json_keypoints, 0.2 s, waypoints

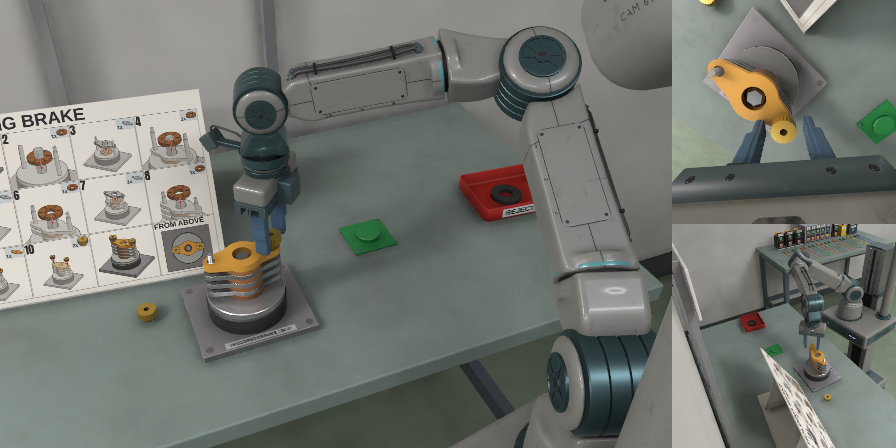R 534 181 989, 0 0 -100, 61 -79 0, 44. Camera -237 526 1657, 68 -40 -61, -52 -86 -1
{"arm": {"points": [534.0, 181.3, 1108.6, 514.6, 206.7, 988.7, 553.8, 156.2, 988.6]}}

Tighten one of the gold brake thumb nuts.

{"arm": {"points": [533.6, 181.8, 1108.6, 524.5, 189.6, 988.6, 542.9, 174.2, 988.6]}}
